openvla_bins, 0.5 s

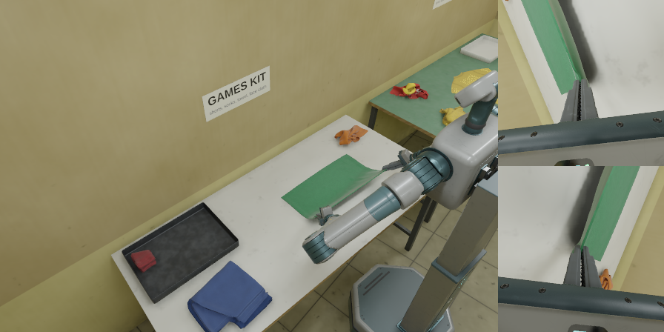R 781 14 2116, -61 28 74, -63 -74 -24, 3. L 361 258 1899, -11 0 99, 23 97 3, 3. Base. Camera 1625, -6 -72 -70

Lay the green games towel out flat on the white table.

144 158 130 132 122 134 7 144 158 130 137 125 128 0 128 128 128
